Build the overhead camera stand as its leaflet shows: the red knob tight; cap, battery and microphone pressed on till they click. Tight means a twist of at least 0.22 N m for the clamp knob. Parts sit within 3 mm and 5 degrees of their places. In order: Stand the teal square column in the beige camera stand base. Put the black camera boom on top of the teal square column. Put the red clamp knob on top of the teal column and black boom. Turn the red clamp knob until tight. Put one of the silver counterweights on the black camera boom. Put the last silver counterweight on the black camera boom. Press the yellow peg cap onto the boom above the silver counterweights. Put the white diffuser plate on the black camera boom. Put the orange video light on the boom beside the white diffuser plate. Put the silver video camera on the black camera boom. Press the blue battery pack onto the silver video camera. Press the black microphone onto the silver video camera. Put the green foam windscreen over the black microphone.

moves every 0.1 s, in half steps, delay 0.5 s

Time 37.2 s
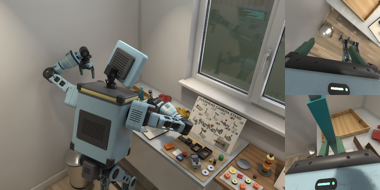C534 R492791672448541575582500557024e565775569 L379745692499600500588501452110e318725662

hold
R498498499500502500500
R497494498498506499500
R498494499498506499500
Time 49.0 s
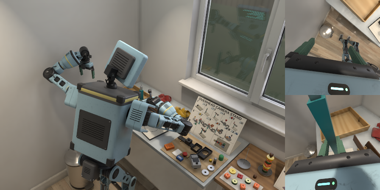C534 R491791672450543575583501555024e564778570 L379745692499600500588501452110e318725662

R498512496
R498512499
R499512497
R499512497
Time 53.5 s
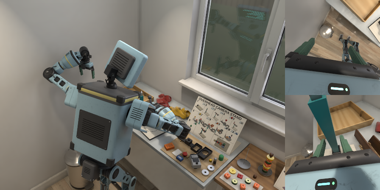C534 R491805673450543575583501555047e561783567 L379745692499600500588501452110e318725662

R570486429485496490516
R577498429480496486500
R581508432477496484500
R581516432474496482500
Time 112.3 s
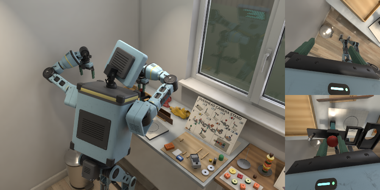C534 R491767671498600500573502432033e542715613 L379745692499600500588501452110e318724662

R501500498498516499500
R500500500500500500500
hold
hold
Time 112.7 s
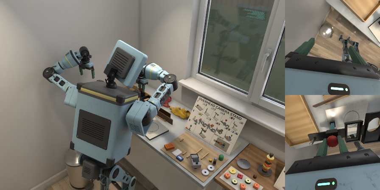C534 R491767672499600501556501417033e542713613 L379745692499600500588501452110e318724662

hold
hold
R500500500500514500500
R500500500500528500500
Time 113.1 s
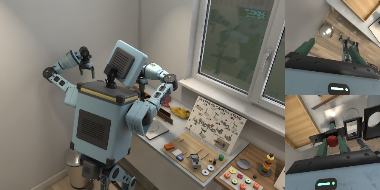C534 R491767672499600501552501415033e542713613 L379745692499600500588501452110e318724662

R500500500500522500500
hold
hold
R500500500500502500514
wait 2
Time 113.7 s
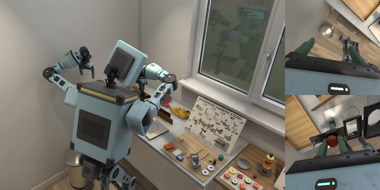C534 R491767672499600501544501410033e541713613 L379745692499600500588501452110e318724662

hold
hold
hold
R501482498
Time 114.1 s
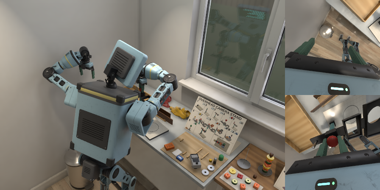C534 R491767672499600500541501409045e541713613 L379745692499600500588501452110e318724662

R506464495
R521454476
R539454454e539476457
R556466436e556480436
R565484426500500500523e564492428
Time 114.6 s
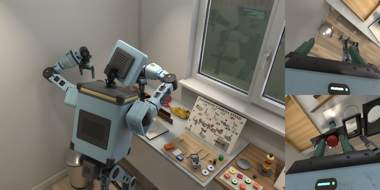C534 R491766671499600500541501409047e541712613 L379745692499600500588501452110e318724662

R568502423e564504425
R566508421
R566514421
R568522423497500501500
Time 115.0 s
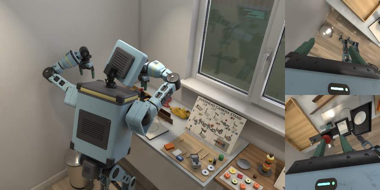C534 R497757664499600501541501409047e546709607 L379745692499600500588501452110e318724661

R566528424
R565530426
R564534425e534530404
R562538426e526530406
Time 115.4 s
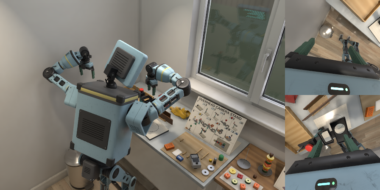C534 R514758645499600502541502409070e563710585 L379745692499600500588501452110e318724662

R561538428e519536404
R562540426e512540401
R562540426e503540400
R561540428
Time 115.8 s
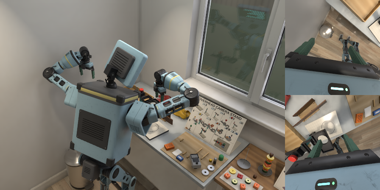C534 R527764630499600501541501409070e571716570 L379745692499600500588501452110e318724662

R561542428
R563542429
R563540429498500499500
R562540426
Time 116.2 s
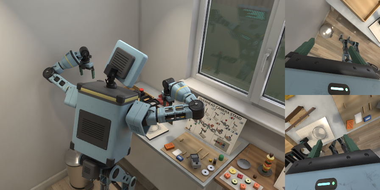C534 R542774612499600501541501409070e575726542 L379745692499600500588501452110e318724662

R562540426
R561540428
R561542428e459524433
R561542428e460524441
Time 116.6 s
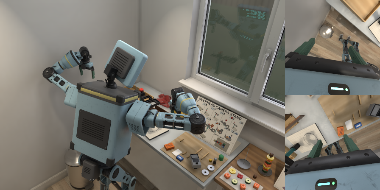C534 R554782598499600501540501409070e573733526 L379745692499600500588501452110e318724662

R561540428498500499500e463518448
R561538428e466512455
R563540429e468510461
R564542428e471508468
